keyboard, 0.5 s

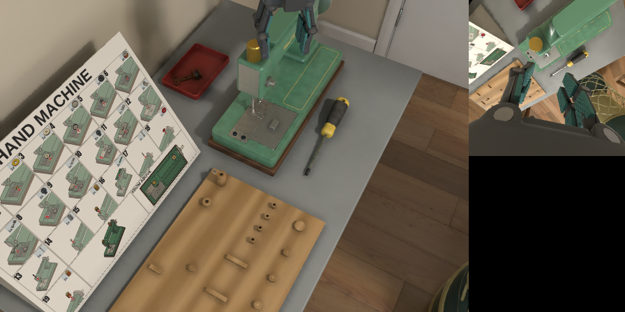R 77 553 621, 0 100 0, 99 0 16, 54. Base. Camera 840, -1 82 57, 100 1 0

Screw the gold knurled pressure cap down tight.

> d69 r22 s67 z4
